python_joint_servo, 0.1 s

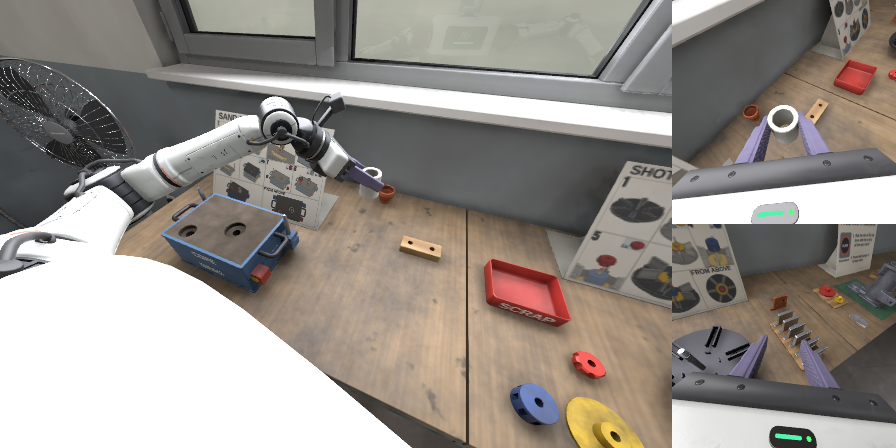R joints 47 106 -68 97 -121 21 48, 470 -693 168, 73 -34 -59, -42 -91 0, 60. L joints 48 65 -39 113 -106 57 6, 568 241 208, 64 -43 -64, -56 -83 0, 48. Torso joints 347. Base. Head 35 45. Camera 137 47 518, 58 40 -71, 57 -82 0
right.servo_j([0.826, 1.850, -1.188, 1.693, -2.111, 0.372, 0.834])
right.gripper.move(0.060)
left.servo_j([0.839, 1.132, -0.674, 1.973, -1.843, 0.998, 0.097])
left.gripper.move(0.048)
torso.move(0.347)
base.move(0.000, 0.000, 0.000)
head.move(0.609, 0.785)

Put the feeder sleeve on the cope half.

right.servo_j([0.826, 1.850, -1.188, 1.693, -2.112, 0.374, 0.835])
left.servo_j([0.729, 1.363, -0.593, 2.065, -1.663, 0.899, 0.037])
left.gripper.move(0.045)
